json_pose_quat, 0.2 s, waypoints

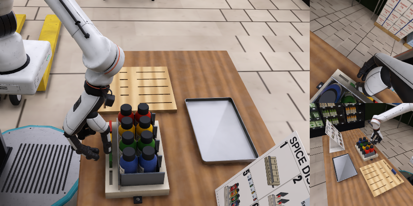R 475 -440 921, 40 -5 -92, -90 -19 -38, 15, tips 22 48 177, 30 84 178, 6 84 177, -14 57 94, -30 55 85. Base. Camera 586 -1061 1644, 4 76 -65, 100 -1 6
{"arm": {"position": [0.475, -0.440, 0.921], "rotation": [0.109, -0.752, 0.626, -0.173], "gripper": 0.015, "thumb": [0.022, 0.048, 0.177], "index": [0.030, 0.084, 0.178], "middle": [0.006, 0.084, 0.177], "ring": [-0.014, 0.057, 0.094], "little": [-0.030, 0.055, 0.085]}, "base": [0.000, 0.000, 0.000]}

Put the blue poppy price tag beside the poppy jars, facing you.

{"arm": {"position": [0.466, -0.423, 0.924], "middle": [0.006, 0.083, 0.177], "ring": [-0.014, 0.057, 0.093]}}
